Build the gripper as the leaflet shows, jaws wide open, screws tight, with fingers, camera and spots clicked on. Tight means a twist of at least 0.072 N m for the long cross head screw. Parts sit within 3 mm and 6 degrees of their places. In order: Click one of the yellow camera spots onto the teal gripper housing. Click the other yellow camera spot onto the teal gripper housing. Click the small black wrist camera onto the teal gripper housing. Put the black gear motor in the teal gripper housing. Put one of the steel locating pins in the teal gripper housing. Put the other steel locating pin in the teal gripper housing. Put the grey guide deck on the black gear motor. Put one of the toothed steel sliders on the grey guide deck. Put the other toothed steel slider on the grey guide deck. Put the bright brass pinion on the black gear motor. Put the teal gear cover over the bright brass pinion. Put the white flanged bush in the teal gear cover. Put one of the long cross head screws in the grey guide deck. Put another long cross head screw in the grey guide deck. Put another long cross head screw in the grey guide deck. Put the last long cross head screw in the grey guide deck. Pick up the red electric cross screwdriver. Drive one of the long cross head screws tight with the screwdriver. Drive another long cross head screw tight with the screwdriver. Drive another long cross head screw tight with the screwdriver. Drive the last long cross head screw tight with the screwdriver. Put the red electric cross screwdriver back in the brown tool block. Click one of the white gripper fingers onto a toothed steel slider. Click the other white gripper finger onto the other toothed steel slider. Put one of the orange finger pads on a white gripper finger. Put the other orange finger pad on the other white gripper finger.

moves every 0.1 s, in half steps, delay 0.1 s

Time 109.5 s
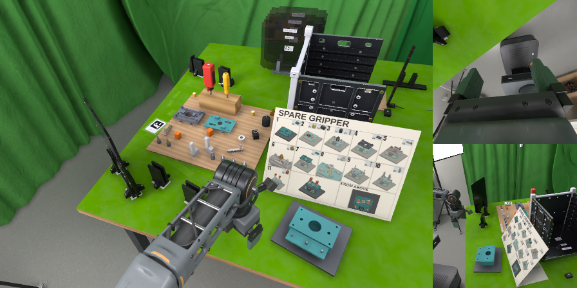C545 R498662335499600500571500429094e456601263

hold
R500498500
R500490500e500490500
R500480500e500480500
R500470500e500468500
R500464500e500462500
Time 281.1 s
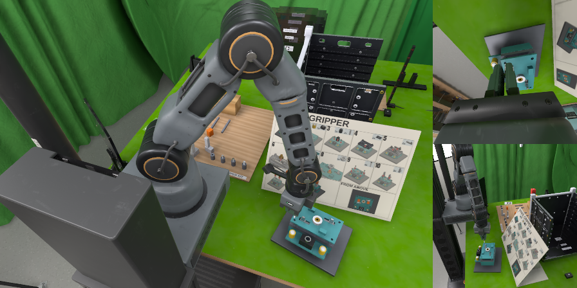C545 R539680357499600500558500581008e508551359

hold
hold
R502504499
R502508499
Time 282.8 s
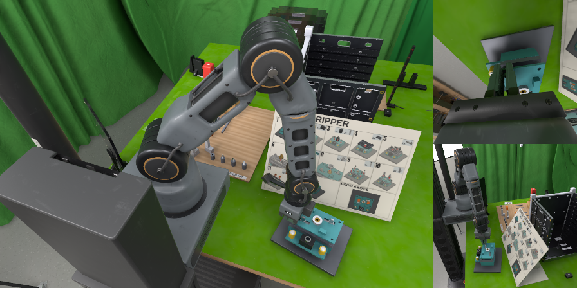C545 R539689357500600500558500581008e516558358

hold
R500494500
R499486504
R498468523502510499500
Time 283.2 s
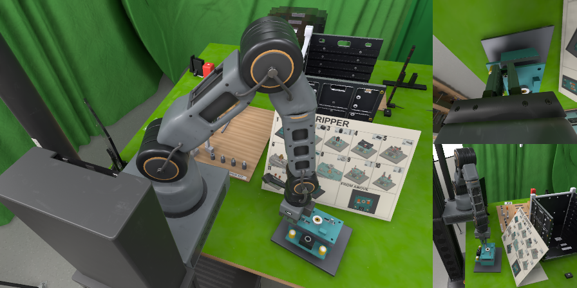C545 R539689357500600500558500581013e515557358

R497456551502522499514
R492460579500534500500
R483474600501544502500
R471484609501552502500
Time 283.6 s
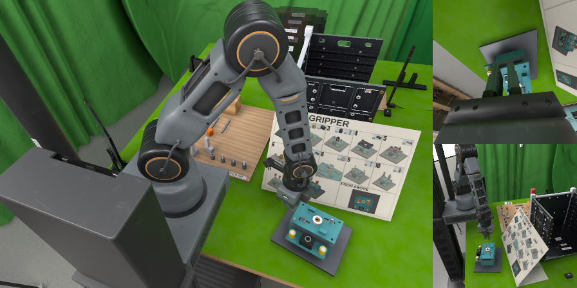C545 R539681366500600500569500572015e509552364

R460490608502554499500
R449494603502556499500
R441494598502556499500
R434494594502556501500
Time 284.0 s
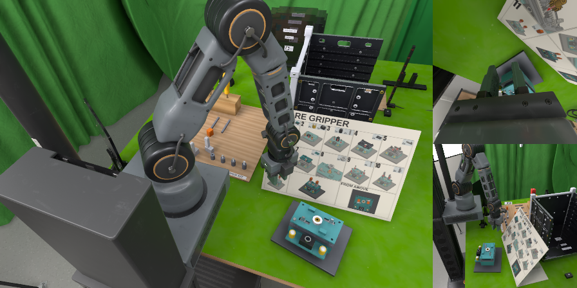C545 R531678389500600500591500541027e503549377

R427494590502556501500
R422494587501556502500
R419494584501556502500
R416494580502554501500
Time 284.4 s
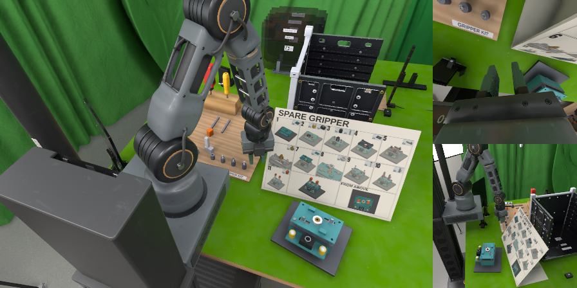C545 R516677407500600500600500501027e493547388

R416496580502554501500
R420512579501554502500
R425532576501550502500
R441562559501540502500
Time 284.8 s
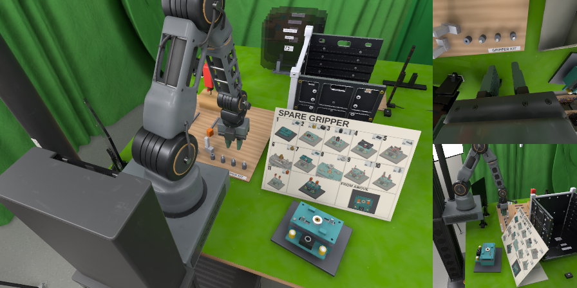C545 R499677424500600500593499462027e483548398

R457584542502528501500
R478584525502516501500
R490568511502508499500
R499540502
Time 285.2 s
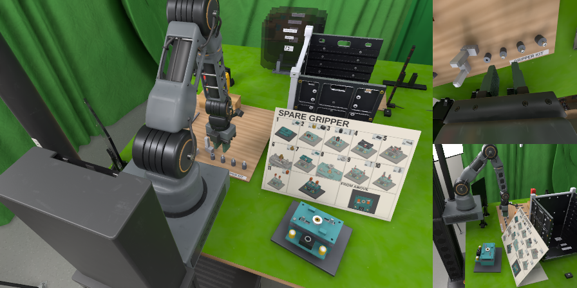C545 R490690433500600500583500444027e482559414

hold
R500502500501500502500
hold
hold
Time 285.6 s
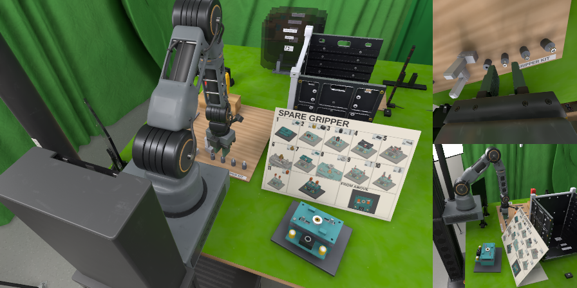C545 R489697434500600500582500442027e483564418

hold
R500514500
R500526500
R500530500
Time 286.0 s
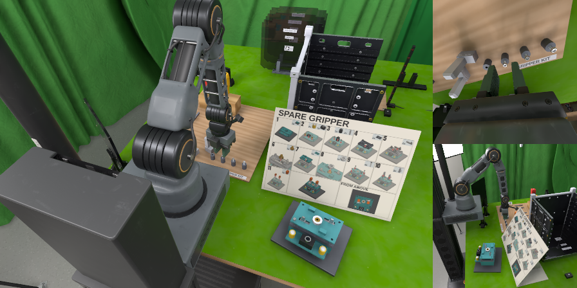C545 R489698434500600500582500442027e483565418

R500524500
R500514500
hold
hold
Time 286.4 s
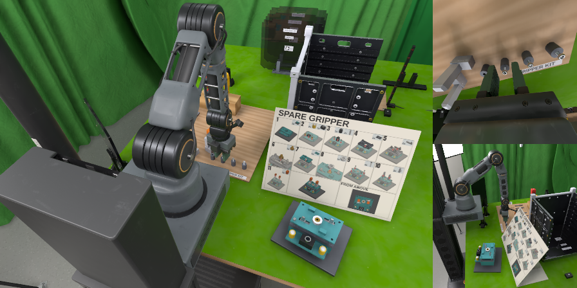C545 R489703434500600500582500442027e484569421

R500498500500500500473
hold
hold
hold
hold
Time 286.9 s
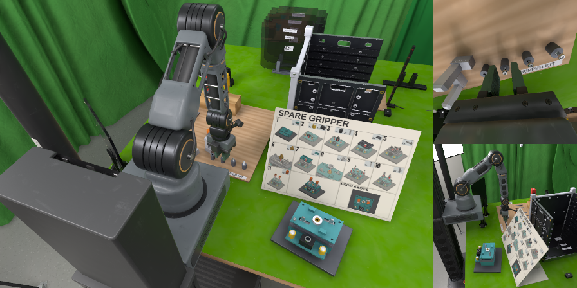C545 R489703434500600500581500442020e484569421

hold
hold
hold
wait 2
R500488500
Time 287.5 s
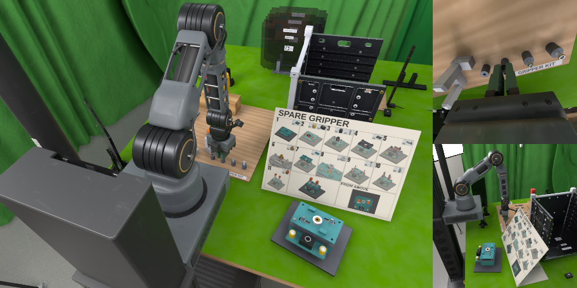C545 R489703434500600500582500442008e484569421

R500476500
R500462500
R503452497
R515434488
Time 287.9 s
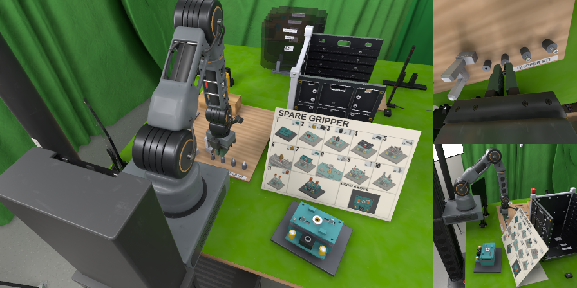C545 R489697434500600500582500442008e483565418

R532420473
R552428453
R568450438
R579470433
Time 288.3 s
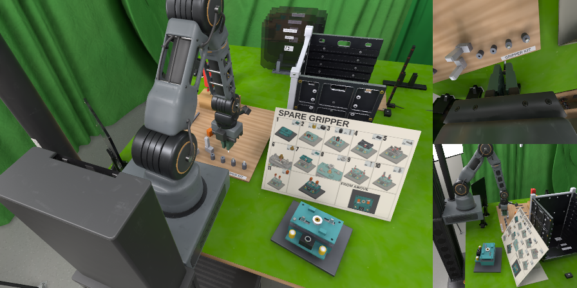C545 R497682427499600501582501442008e484553405

R583482430
R584488428
R586490425
R583490424
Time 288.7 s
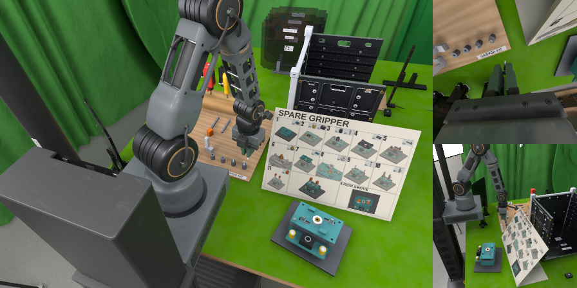C545 R514678412499600501581501442008e492549393

R581490425
R578490421
R578490419
R572492414
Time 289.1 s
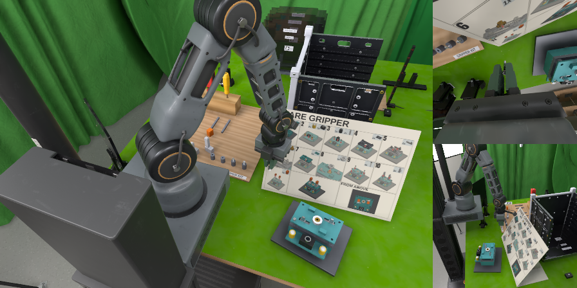C545 R531676396499600501582501442008e499548382

R570492413
R565498408
R558506408
R543522422
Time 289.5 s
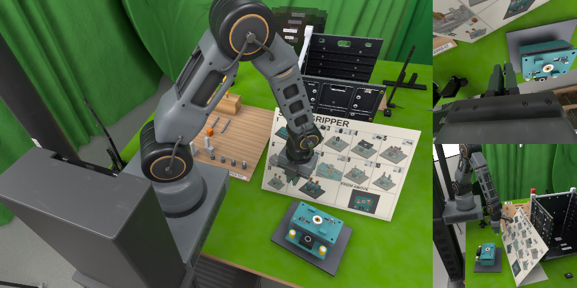C545 R544675378499600501582502442008e505549371

R529534445
R515532469
R507520488
hold
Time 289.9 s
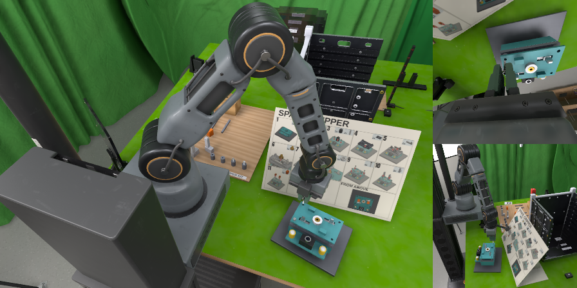C545 R550680368499600501582501442008e512554365

hold
hold
R501504502
R501508502
R500514500
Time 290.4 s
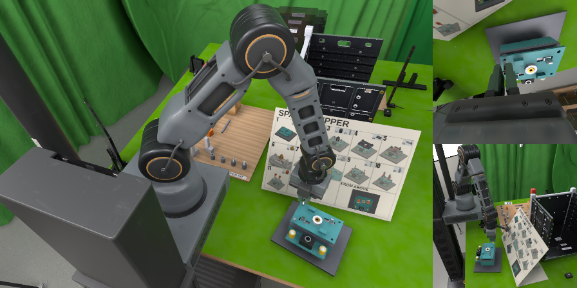C545 R550681368499600501582501442008e513555365

R500520500
R500526500
R500528500
R500524500
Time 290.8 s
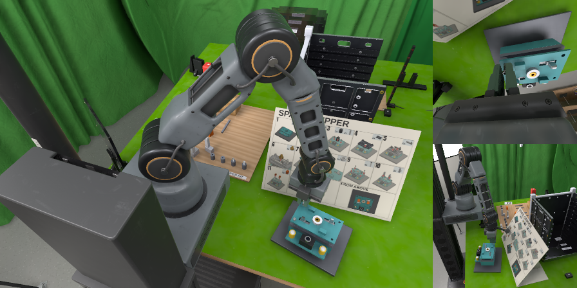C545 R550684368499600501582501442008e516558365

R500518500
R500510500
hold
hold
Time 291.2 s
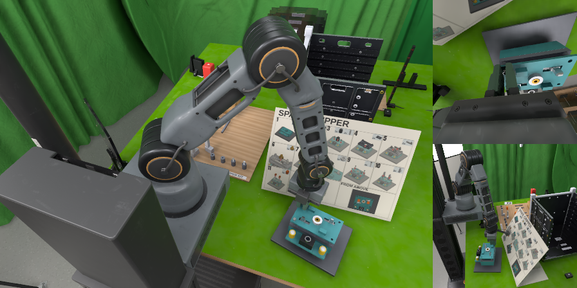C545 R550689368499600501582501442008e518560365

R500500500500500500510
R500500500500500500509
hold
hold
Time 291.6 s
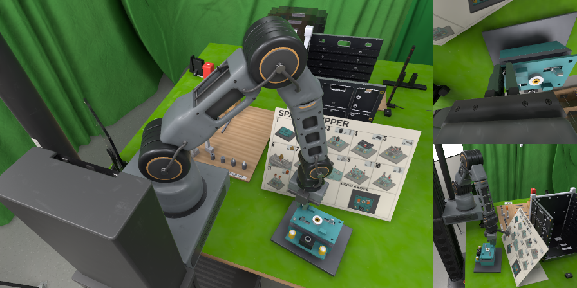C545 R550689368499600501582501442010e518560365

hold
R500494500
R499486504
R491474527
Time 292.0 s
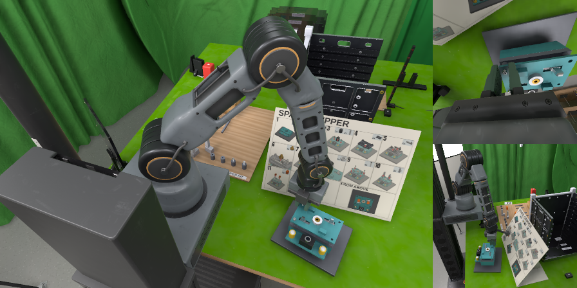C545 R550689368499600501582501442017e518560365

R479466553500500500510
R463464578
R451470590
R442476594
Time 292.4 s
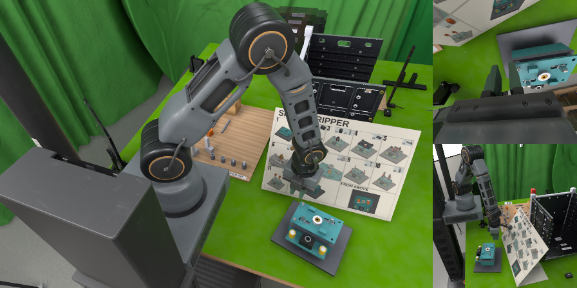C545 R546682378499600500581501442017e512555371

R435478592
R429478589
R425480584500500500500
R420480581
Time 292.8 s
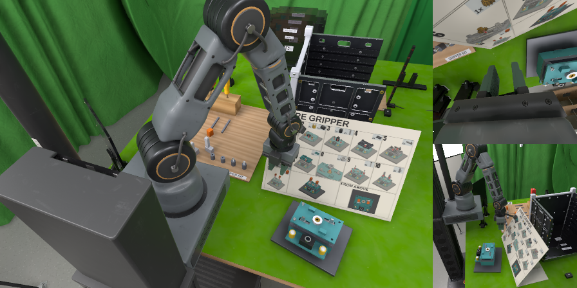C545 R532677397500600500582500442027e502550382

R420480579
R417484578
R417494576
R422520573
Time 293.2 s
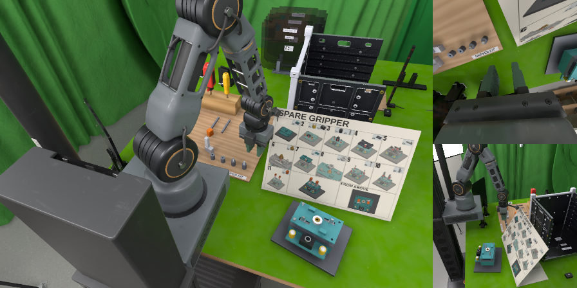C545 R516673414500600499582499442027e490546389

R431548566
R449578551
R468594533
R484588517
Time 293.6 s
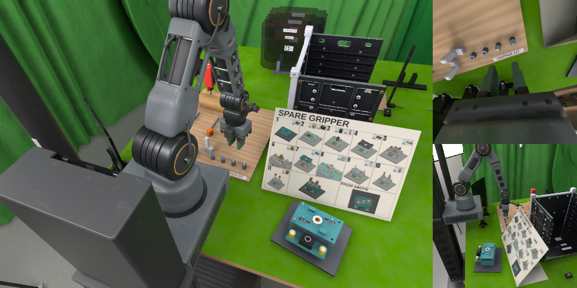C545 R502679426500600499582499442027e486552403

R492570508
R497542503
hold
hold
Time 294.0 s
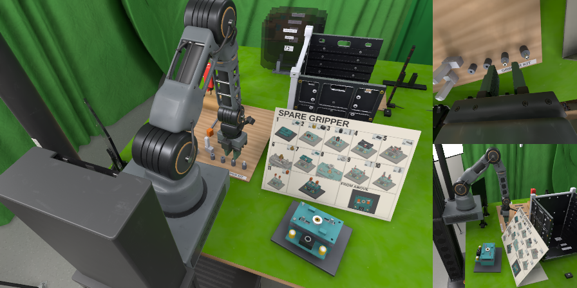C545 R499697429500600499582500442027e491564414

hold
R500514500
R502526499
R502530499
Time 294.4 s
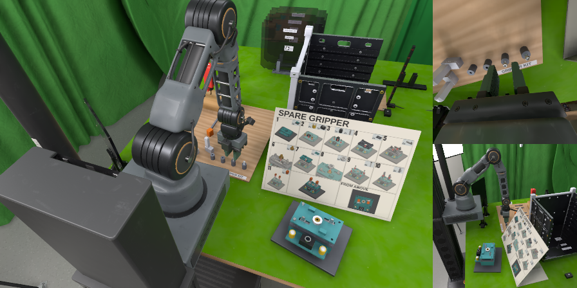C545 R499698429500600500582500442027e491565415

R500524500
R499514498
hold
R500500500
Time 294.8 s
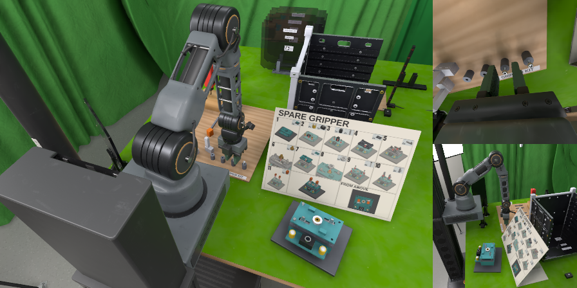C545 R499703429500600500582500442027e493569417

R500500500500500500473
hold
R500500500
hold
hold
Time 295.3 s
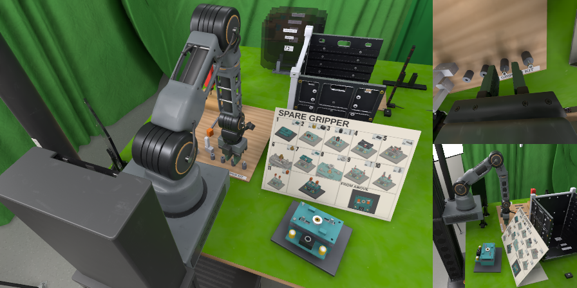C545 R499703429500600500582500442023e493569417

hold
hold
hold
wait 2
R500488500
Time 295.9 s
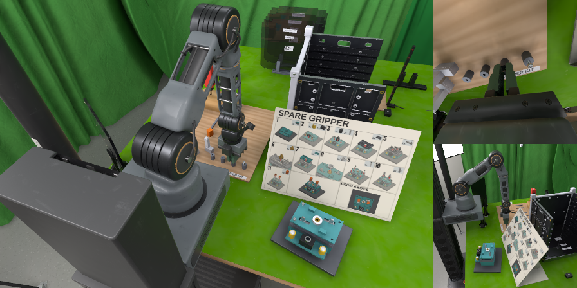C545 R499703429500600500582500442008e493569417

R500474500
R500462500
R501450498
R509428494
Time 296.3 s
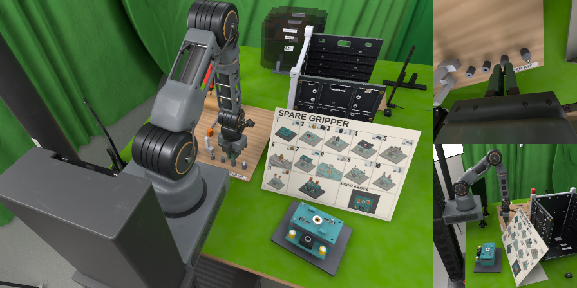C545 R499698429500600500582500442008e491565415

R520408482
R540412464
R558428447
R571454433
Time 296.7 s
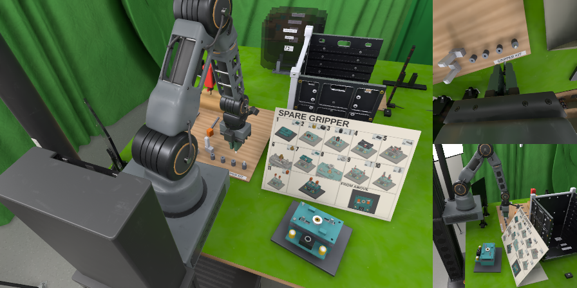C545 R503681425500600500582500442008e488552401

R575472424
R575486416
R574492412
R571496409
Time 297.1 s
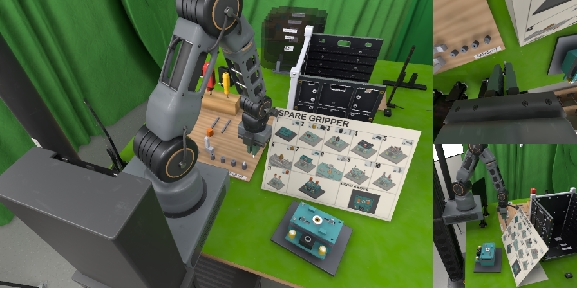C545 R518674410499600500582501442008e492547388

R568496407
R566496406
R564494404
R561494403
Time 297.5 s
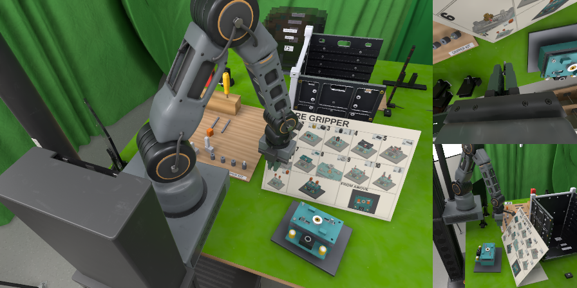C545 R533673392499600501582501442008e499547377

R561496401
R558496400
R558496400
R558496400
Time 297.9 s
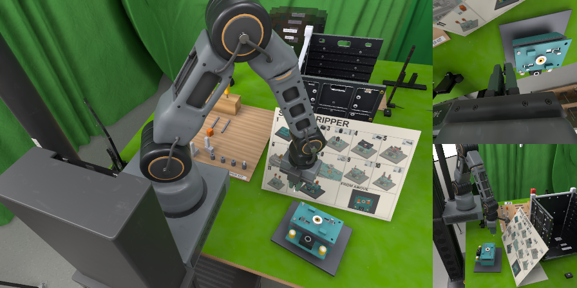C545 R545671371499600501582501442008e503548366

R556498400
R557508402
R554522407
R543540429
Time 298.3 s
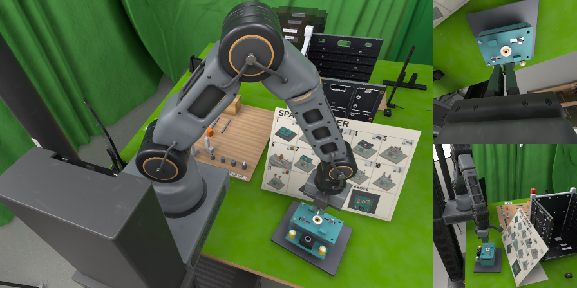C545 R557671351499600501582501442008e509552356

R529552453
R515542477
R506524492
hold
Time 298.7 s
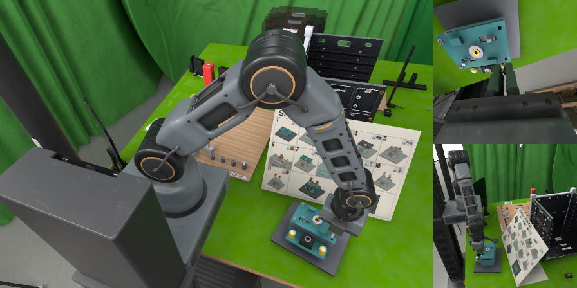C545 R563680340499600501582501442008e517560349

R500504500
hold
hold
R500502500
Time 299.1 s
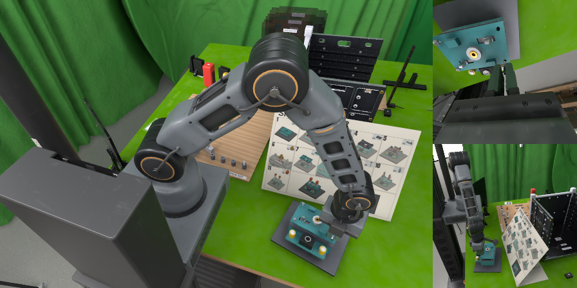C545 R564681340500600500582501442008e517561349

R500506500
R500514500
R500520500
R500526500
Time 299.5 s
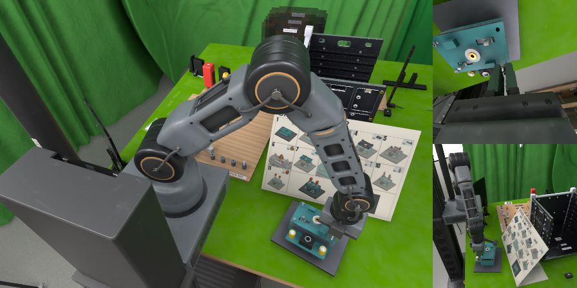C545 R564682340500600500582501442008e518561349

R500528500
R500524500
R500518500
R500510500
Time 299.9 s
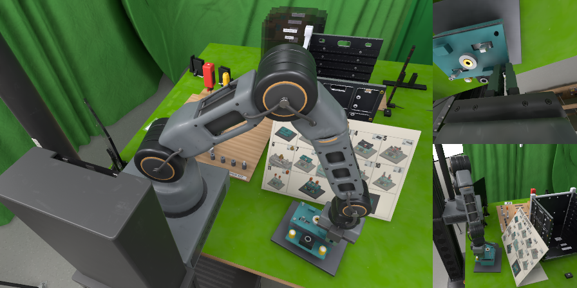C545 R564688340500600500582501442008e521565348

hold
R500500500
hold
R500500500500500500510
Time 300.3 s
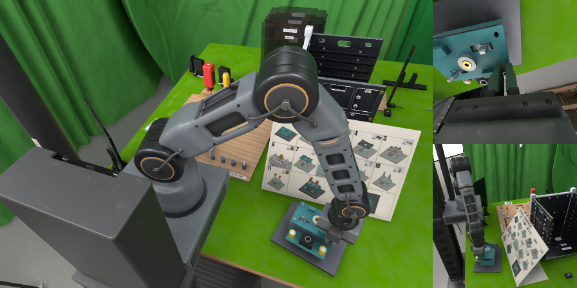C545 R564689340500600500582501442008e522566348

R500500500500500500507
hold
hold
hold
hold
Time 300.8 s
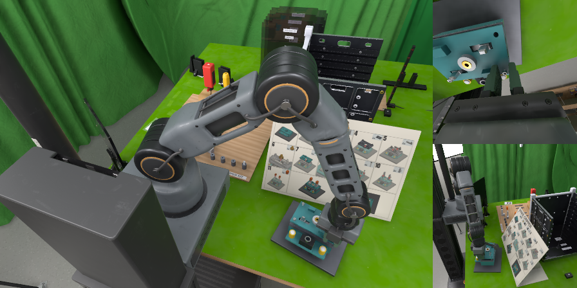C545 R564689340500600500582501442015e522566348

hold
R500494500
R499486502
R489466520500506500500
R475452540500514500512
